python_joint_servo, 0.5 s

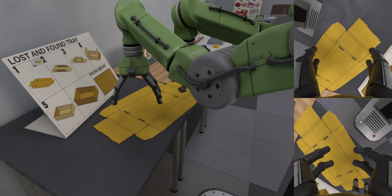R joints -27 -52 73 89 43 -140 -56, 334 -120 868, 8 -15 -98, -68 71 -17, 54, tips 18 -38 139, 18 32 132, -18 32 132, -18 -32 132. L joints -26 -14 58 68 120 148 -9, 438 25 866, -1 0 -100, 90 43 -1, 126, tips 18 74 147, 18 -74 147, -18 -74 147, -18 74 147. Torso joints 709. Base. Camera 146 481 1169, 43 -76 -49, -88 -46 -5
right.servo_j([-0.467, -0.913, 1.275, 1.550, 0.756, -2.445, -0.981])
right.gripper.move(0.054)
right.move_thumb(0.018, -0.038, 0.139)
right.move_index(0.018, 0.032, 0.132)
right.move_middle(-0.018, 0.032, 0.132)
right.move_ring(-0.018, -0.032, 0.132)
left.servo_j([-0.450, -0.240, 1.009, 1.188, 2.093, 2.582, -0.155])
left.gripper.move(0.126)
left.move_thumb(0.018, 0.074, 0.147)
left.move_index(0.018, -0.074, 0.147)
left.move_middle(-0.018, -0.074, 0.147)
left.move_ring(-0.018, 0.074, 0.147)
torso.move(0.709)
base.move(0.000, 0.000, 0.000)

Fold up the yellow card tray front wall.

right.servo_j([-0.547, -0.911, 1.031, 1.727, 0.552, -2.238, -1.338])
right.gripper.move(0.046)
right.move_thumb(0.018, -0.031, 0.130)
right.move_index(0.018, 0.030, 0.130)
right.move_middle(-0.018, 0.030, 0.130)
right.move_ring(-0.018, -0.030, 0.130)
left.servo_j([-0.505, 0.065, 0.601, 1.243, 2.190, 2.459, 0.773])
